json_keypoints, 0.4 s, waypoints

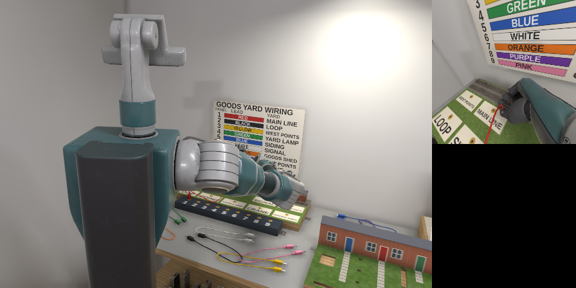R 740 -196 80, 11 70 -71, 99 -15 0, 0, tips 8 39 124, 21 56 127, 6 45 62, -10 43 56, -22 42 51. Camera -616 -199 675, 95 4 -30, 5 -100 2
{"arm": {"points": [726.2, -279.6, 165.3, 729.8, -194.4, 80.2, 749.5, -197.5, 80.3], "thumb": [7.9, 39.3, 124.2], "index": [20.5, 56.4, 126.9], "middle": [6.3, 44.7, 62.5], "ring": [-10.0, 42.9, 55.6], "little": [-21.8, 41.7, 50.7]}}

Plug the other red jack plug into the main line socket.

{"arm": {"points": [726.1, -279.0, 163.0, 729.7, -194.1, 77.7, 749.4, -197.2, 77.8], "thumb": [15.7, 56.5, 118.3], "index": [19.5, 36.9, 118.9], "middle": [6.3, 44.7, 62.4], "ring": [-10.2, 43.1, 55.4], "little": [-21.4, 41.7, 50.6]}}
